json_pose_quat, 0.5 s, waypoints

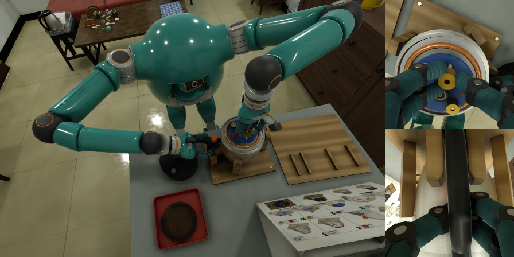R 430 36 131, 1 84 -54, -100 2 0, 0, tips 0 4 144, 12 11 147, -12 5 145. L 458 138 248, 0 0 -100, 34 -94 -1, 7, tips 0 13 145, 12 -11 146, -12 -12 147. Base. Camera 745 -34 784, -54 1 -84, 19 97 -11
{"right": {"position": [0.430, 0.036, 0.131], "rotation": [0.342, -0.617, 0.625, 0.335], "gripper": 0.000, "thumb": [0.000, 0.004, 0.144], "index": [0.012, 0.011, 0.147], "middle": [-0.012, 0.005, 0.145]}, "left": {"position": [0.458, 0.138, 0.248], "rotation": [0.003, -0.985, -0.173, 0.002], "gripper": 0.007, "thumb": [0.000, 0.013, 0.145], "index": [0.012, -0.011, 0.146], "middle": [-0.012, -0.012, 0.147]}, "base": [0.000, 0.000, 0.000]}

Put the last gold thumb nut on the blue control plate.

{"right": {"position": [0.431, 0.033, 0.131], "thumb": [0.000, 0.007, 0.141], "index": [0.012, 0.005, 0.145], "middle": [-0.012, -0.005, 0.140]}, "left": {"position": [0.457, 0.134, 0.233], "gripper": 0.000, "thumb": [0.000, 0.003, 0.141], "index": [0.012, -0.004, 0.144], "middle": [-0.012, -0.004, 0.144]}}
